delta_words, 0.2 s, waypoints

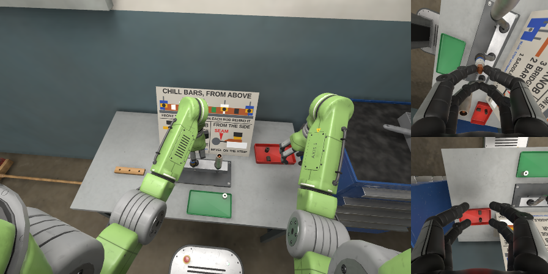R 319 609 333, 0 100 0, -100 0 8, 35, tips 18 -26 146, 18 26 146, -18 26 146, -18 -25 146. L -36 665 382, 0 100 0, -23 1 97, 9, tips 18 13 146, 18 -12 147, -18 -6 145, -18 6 145. Base. Head 5 55. Camera 1650, 0 82 57, 100 0 0

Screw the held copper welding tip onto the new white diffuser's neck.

R right 0 tipaway 0 open 1t500500500i500500500m500500500r500500500 L right 1 near 3 cw 10 close 9t500491496i502513494m500511495r500489495 B500500500 E500500
